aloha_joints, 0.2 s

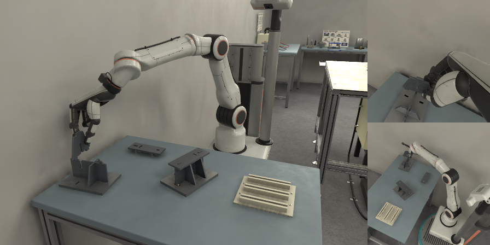R joints 27 16 83 -45 59 62, 662 -370 145, 32 3 -95, 8 -100 -1, 0, tips 21 56 176, 34 76 178, 9 78 177, -14 61 80, -31 59 72. Torso joints 290. Base. Camera 1343 280 547, -86 -36 -37, -38 93 -2
[0.468, 0.277, 1.444, -0.784, 1.025, 1.084, 0.00, 0.021, 0.056, 0.176, 0.034, 0.076, 0.178, 0.009, 0.078, 0.177, -0.014, 0.061, 0.080, -0.031, 0.059, 0.072, 0.290, 0.000, 0.000, 0.000]

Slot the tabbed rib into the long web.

[0.473, 0.283, 1.470, -0.790, 0.982, 1.129, 0.00, 0.024, 0.088, 0.162, 0.030, 0.060, 0.171, 0.008, 0.063, 0.169, -0.015, 0.061, 0.079, -0.031, 0.059, 0.072, 0.291, 0.000, 0.000, 0.000]
